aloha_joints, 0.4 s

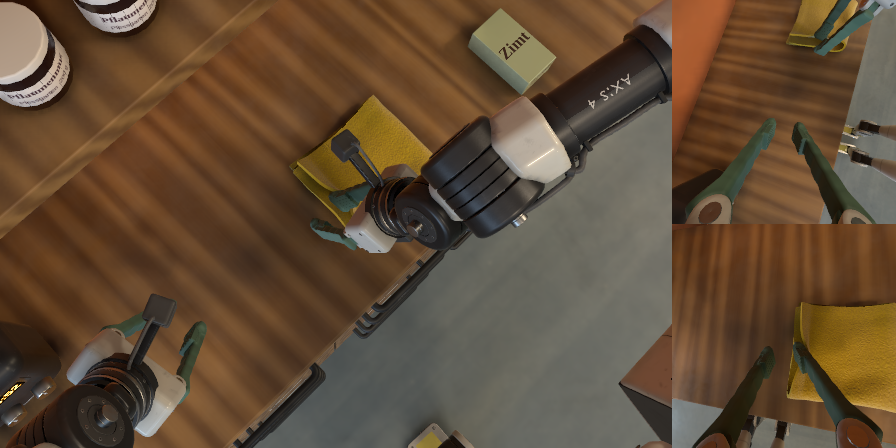R joints -39 141 64 130 -58 -15 166, 535 -186 52, 43 20 -88, 22 -97 -12, 30. L joints 150 26 -114 114 -45 11 100, 548 49 147, 24 -40 -88, -97 -15 -20, 27. Torso joints 488. Camera 378 -36 926, 16 -16 -97, -70 -72 0
[2.619, 0.455, -1.988, 1.997, -0.791, 0.192, 1.754, 0.22, -0.685, 2.456, 1.123, 2.273, -1.006, -0.268, 2.902, 0.24, 0.488]

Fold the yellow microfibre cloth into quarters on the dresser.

[2.619, 0.455, -1.988, 1.997, -0.791, 0.192, 1.754, 0.22, -0.602, 2.411, 1.172, 2.320, -1.035, -0.167, 2.922, 0.24, 0.488]
